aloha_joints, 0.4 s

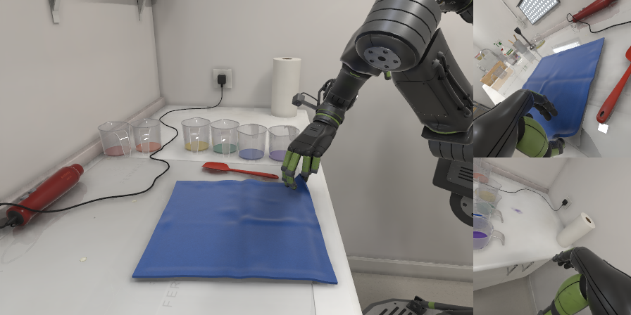R joints 144 9 -93 99 -73 87 -91, 355 62 1135, 0 0 -100, 100 0 0, 96, tips 15 -12 123, 21 106 124, 4 106 125, -13 107 122, -28 104 102. L joints -8 130 4 138 90 -96 149, 275 426 936, -2 12 -99, 13 -98 -12, 38, tips 15 -20 124, 24 -73 125, 6 -74 125, -10 -41 65, -21 -39 59. Torso joints 308. Camera -162 945 1281, 72 -56 -40, -61 -79 0
[-0.132, 2.261, 0.066, 2.415, 1.575, -1.671, 2.595, 0.40, 0.015, -0.020, 0.124, 0.024, -0.073, 0.125, 0.006, -0.074, 0.125, -0.010, -0.041, 0.065, -0.021, -0.039, 0.059, 2.516, 0.153, -1.622, 1.721, -1.279, 1.523, -1.589, 1.00, 0.015, -0.012, 0.123, 0.021, 0.106, 0.124, 0.004, 0.106, 0.125, -0.013, 0.107, 0.122, -0.028, 0.104, 0.102, 0.308]

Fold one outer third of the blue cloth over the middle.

[0.146, 2.204, -0.022, 2.352, 1.628, -1.704, 2.312, 0.40, 0.015, -0.020, 0.125, 0.024, -0.073, 0.126, 0.006, -0.074, 0.125, -0.010, -0.041, 0.066, -0.021, -0.039, 0.059, 2.517, 0.152, -1.622, 1.720, -1.279, 1.523, -1.589, 1.00, 0.015, -0.012, 0.123, 0.021, 0.106, 0.124, 0.004, 0.106, 0.125, -0.013, 0.107, 0.122, -0.028, 0.104, 0.102, 0.308]
